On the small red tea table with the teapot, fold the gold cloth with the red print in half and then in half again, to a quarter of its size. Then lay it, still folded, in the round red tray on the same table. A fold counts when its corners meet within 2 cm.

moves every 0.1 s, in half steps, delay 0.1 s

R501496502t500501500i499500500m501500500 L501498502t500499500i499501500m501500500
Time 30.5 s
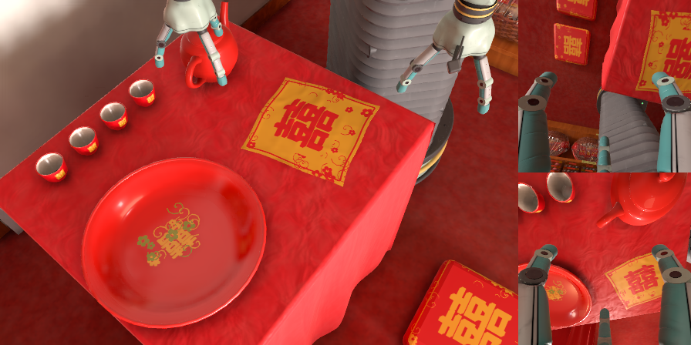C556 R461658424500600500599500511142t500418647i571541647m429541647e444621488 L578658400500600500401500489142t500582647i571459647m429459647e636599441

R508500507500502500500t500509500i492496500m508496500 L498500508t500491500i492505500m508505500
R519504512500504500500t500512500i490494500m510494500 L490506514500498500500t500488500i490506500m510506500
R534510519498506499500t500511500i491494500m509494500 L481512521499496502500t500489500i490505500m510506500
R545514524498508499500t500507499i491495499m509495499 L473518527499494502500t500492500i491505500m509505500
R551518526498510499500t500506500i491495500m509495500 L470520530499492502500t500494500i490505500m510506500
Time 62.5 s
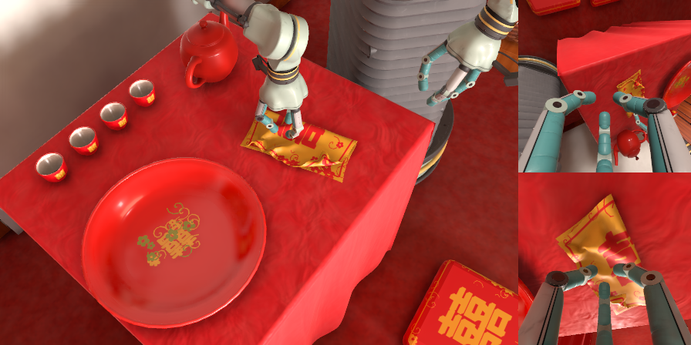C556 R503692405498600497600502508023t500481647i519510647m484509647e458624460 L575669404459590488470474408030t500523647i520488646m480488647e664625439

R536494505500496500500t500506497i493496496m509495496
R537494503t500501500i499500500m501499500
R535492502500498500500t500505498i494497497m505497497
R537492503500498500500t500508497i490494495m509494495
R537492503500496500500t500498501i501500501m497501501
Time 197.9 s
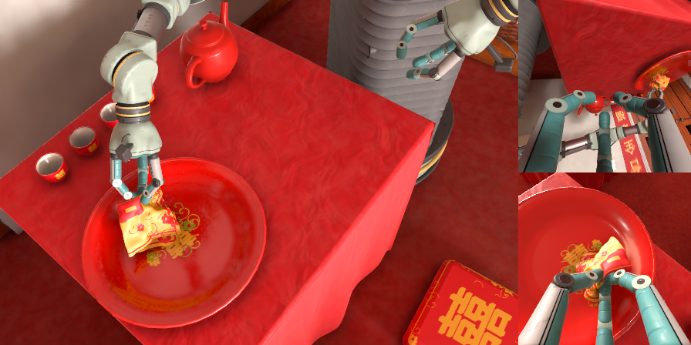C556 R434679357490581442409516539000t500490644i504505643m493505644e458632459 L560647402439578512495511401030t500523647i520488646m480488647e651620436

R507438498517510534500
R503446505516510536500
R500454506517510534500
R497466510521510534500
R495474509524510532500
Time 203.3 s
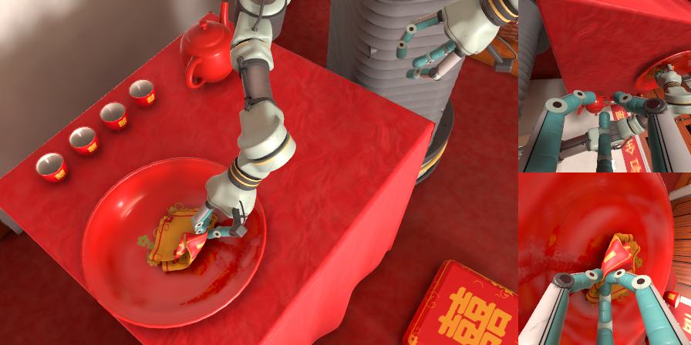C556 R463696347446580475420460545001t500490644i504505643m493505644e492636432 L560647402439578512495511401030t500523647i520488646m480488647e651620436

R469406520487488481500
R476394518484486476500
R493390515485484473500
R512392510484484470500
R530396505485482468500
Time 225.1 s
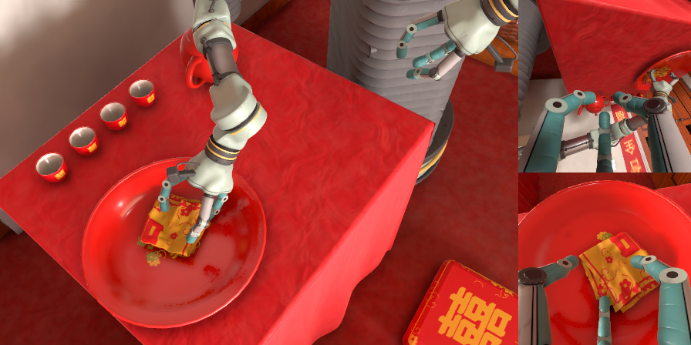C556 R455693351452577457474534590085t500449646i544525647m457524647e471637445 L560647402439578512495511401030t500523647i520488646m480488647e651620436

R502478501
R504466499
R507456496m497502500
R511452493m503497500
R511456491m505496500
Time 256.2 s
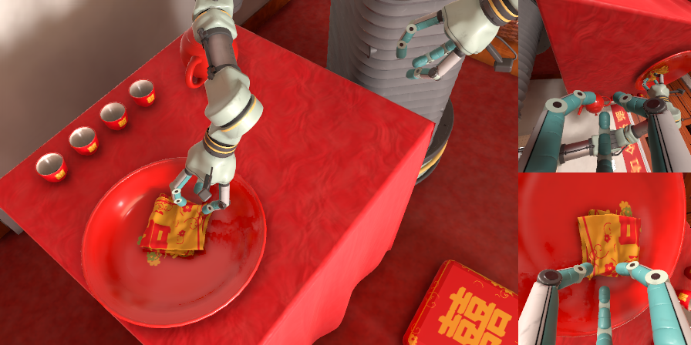C556 R458692362458589482424477561040t500472647i524514646m476514647e475629443 L560647402439578512495511401030t500523647i520488646m480488647e651620436

R510460507
R505478506
hold
R501496502
hold
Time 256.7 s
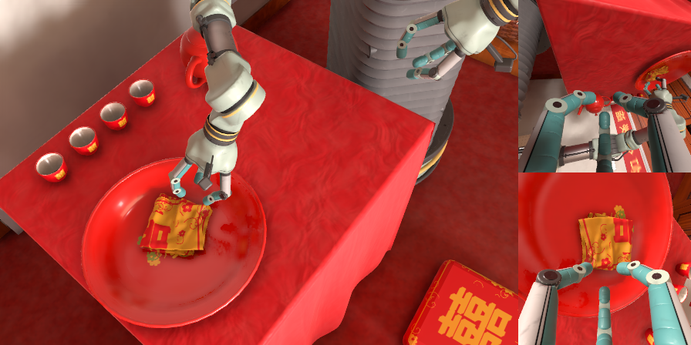C556 R459686363458589482424477561041t500471647i525514646m476514647e474624443 L560647402439578512495511401030t500523647i520488646m480488647e651620436

hold
R517494505t500497500i502501500m497502500
R531492509t500496500i503502500m496502500
R541490510t500496500i504502500m496503500
R541490510t500497500
R529492507
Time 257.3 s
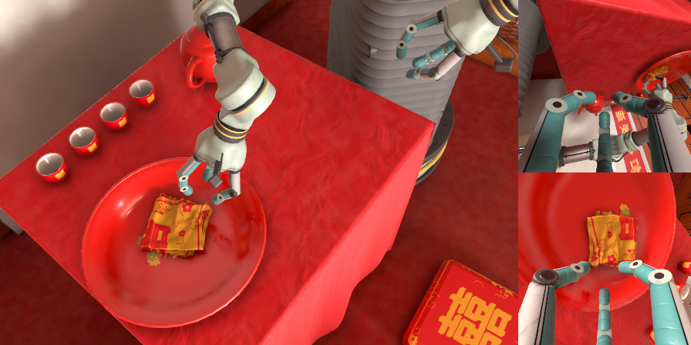C556 R464685364458589482424477561050t500467647i528516646m472516647e474623444 L560647402439578512495511401030t500523647i520488646m480488647e651620436

hold
hold
hold
R504468507502500494500t500497500i503502500m497501500
R509440513505500491500t500496500m496502500
R519410527506502487500t500495500i505503500m495502499
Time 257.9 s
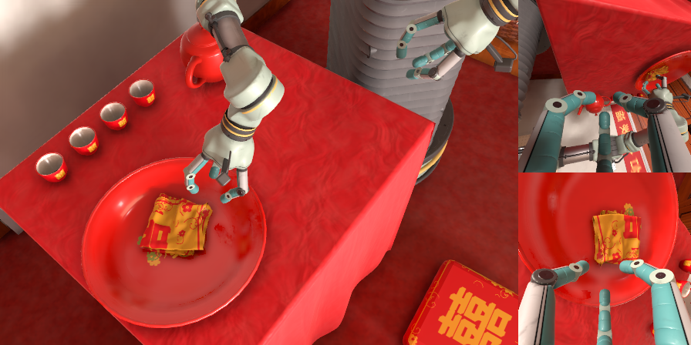C556 R467683365460590483424478561055t500464647i531518647m470518647e474620444 L560647402439578512495511401030t500523647i520488646m480488647e651620436

R531404543507502485500i503502500
R544404562505502485500t500495500i505503500m495503500
R552410577507502485500i503502500
R558422585506502487500t500494500i505503500m495503500
R558434585507502485500t500497500
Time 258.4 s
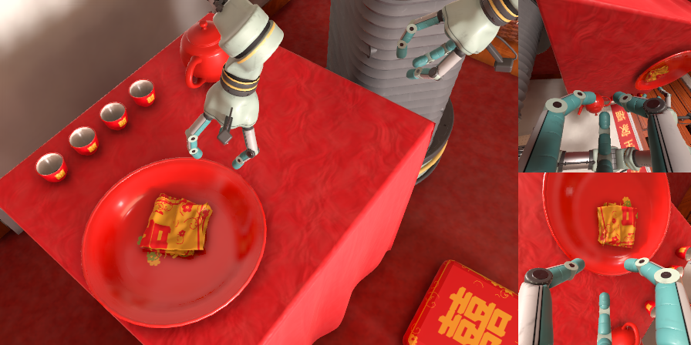C556 R474665374469594486423483561068t500458647i536521647m464521647e470611450 L560647402439578512495511401030t500523647i520488646m480488647e651620436

R547450571507502485500t500495500i505503500m495503500
R534464554507502485500t500496500
R520480531
hold
hold
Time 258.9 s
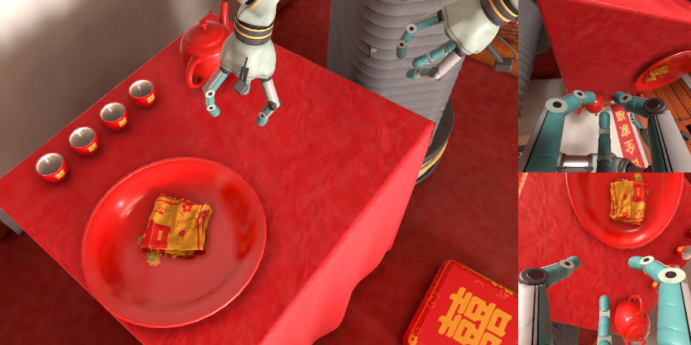C556 R484654389478597490422489561081t500452647i541524647m458524647e465605457 L560647402439578512495511401030t500523647i520488646m480488647e651620436

hold
R501496502
hold
hold
hold
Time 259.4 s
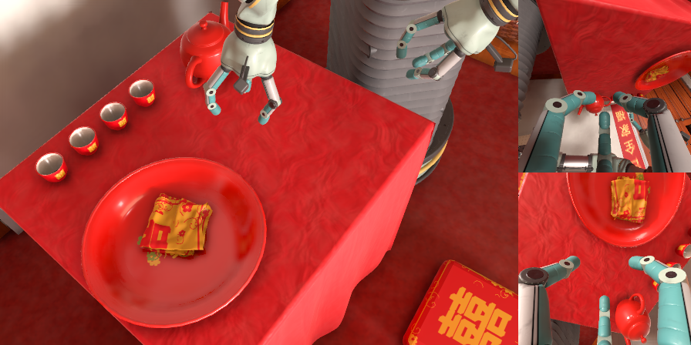C556 R484654389479597491422489562081t500451647i542524647m458524647e465605457 L560647402439578512495511401030t500523647i520488646m480488647e651620436

hold
hold
hold
hold
hold
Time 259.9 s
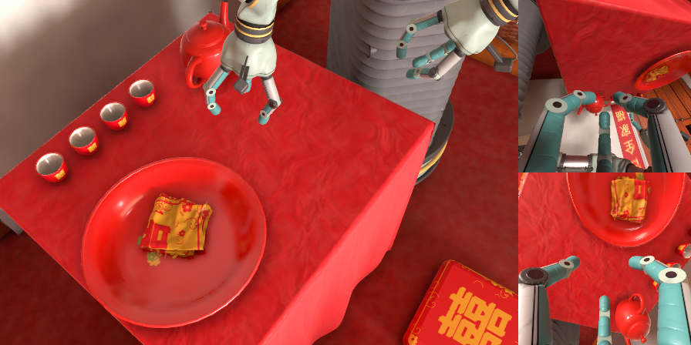C556 R484654389479597491422489562081t500451647i542524647m458524647e465605457 L560647402439578512495511401030t500523647i520488646m480488647e651620436

done
